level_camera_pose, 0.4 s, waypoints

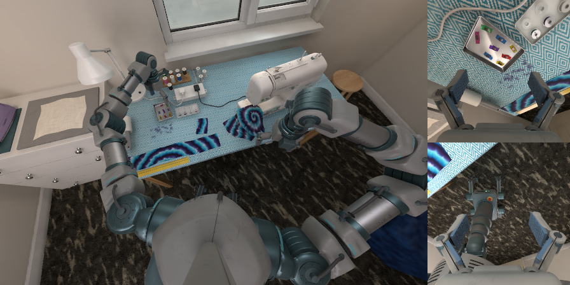R 210 471 188, 0 100 0, 98 0 -22, 96. L -309 652 550, -7 99 -10, 82 0 -57, 96. Camera 1533, 0 92 39, 100 0 0
R552618297500600500598500478096 L423663388493599490582500443096

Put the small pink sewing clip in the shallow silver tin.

done
